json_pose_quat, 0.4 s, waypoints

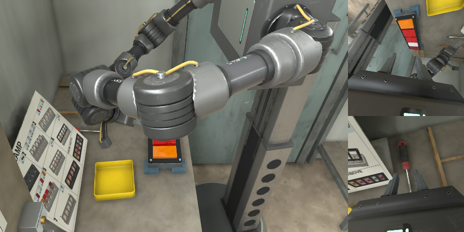R 611 -193 78, 57 -15 -81, -16 -98 7, 39. L 452 103 325, -50 -50 -71, 79 -60 -13, 52. Base. Camera 518 815 967, -20 -72 -66, -97 22 6
{"right": {"position": [0.611, -0.193, 0.078], "rotation": [0.057, 0.949, -0.065, 0.304], "gripper": 0.039}, "left": {"position": [0.452, 0.103, 0.325], "rotation": [0.113, 0.819, 0.430, -0.361], "gripper": 0.052}, "base": [0.000, 0.000, 0.000]}

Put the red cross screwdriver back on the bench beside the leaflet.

{"right": {"position": [0.588, -0.187, 0.145], "rotation": [0.059, 0.949, -0.065, 0.303]}, "left": {"position": [0.452, 0.104, 0.325]}}
